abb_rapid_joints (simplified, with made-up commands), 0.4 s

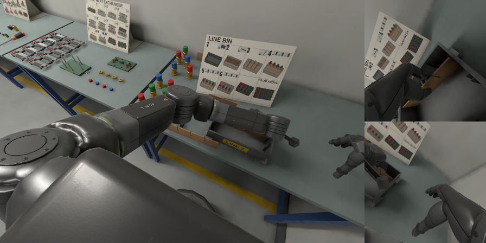R joints 64 78 -71 123 -126 62 -128, 425 -323 1030, 0 0 -100, 100 2 0, 96, tips 15 -12 123, 21 106 124, 4 106 125, -13 107 122, -28 104 102. L joints 65 -5 -91 69 24 -88 71, 511 -68 905, 4 31 -95, -100 4 -4, 11, tips 16 -34 125, 24 -60 126, 7 -59 126, -10 -42 59, -22 -40 54. Torso joints 395. Base. Head 28 56. Camera 54 29 1475, 49 26 -83, 47 -88 0
T_ROB_R: MoveAbsJ [64.3,77.5,-71.4,123.5,-126.3,62.1,-128.2], v10, fine, tool0;
T_ROB_R: g_MoveTo 96.0;
T_ROB_R: Set_thumb [14.9,-12.0,123.1];
T_ROB_R: Set_index [21.1,105.7,124.2];
T_ROB_R: Set_middle [4.0,106.2,125.3];
T_ROB_R: Set_ring [-12.5,106.7,121.6];
T_ROB_R: Set_little [-28.2,104.4,102.2];
T_ROB_L: MoveAbsJ [65.1,-4.6,-90.7,69.2,23.9,-87.9,71.3], v10, fine, tool0;
T_ROB_L: g_MoveTo 10.6;
T_ROB_L: Set_thumb [15.7,-33.8,125.2];
T_ROB_L: Set_index [23.7,-59.7,125.7];
T_ROB_L: Set_middle [6.8,-59.2,125.6];
T_ROB_L: Set_ring [-10.4,-41.5,59.3];
T_ROB_L: Set_little [-21.7,-40.4,54.1];
Set_torso [394.9];
Set_base [0.0,0.0,0.0];
Set_head [28.0,55.9];

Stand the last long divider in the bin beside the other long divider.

T_ROB_R: MoveAbsJ [63.7,78.1,-71.7,123.1,-126.9,61.3,-127.8], v30, fine, tool0;
T_ROB_L: MoveAbsJ [67.5,3.0,-88.7,83.7,26.6,-93.6,73.9], v150, fine, tool0;
T_ROB_L: g_MoveTo 18.8;
T_ROB_L: Set_thumb [14.7,-29.8,124.2];
T_ROB_L: Set_index [23.7,-62.8,125.9];
T_ROB_L: Set_middle [6.8,-63.2,125.6];
T_ROB_L: Set_ring [-10.3,-40.1,65.1];
T_ROB_L: Set_little [-21.8,-40.4,57.3];
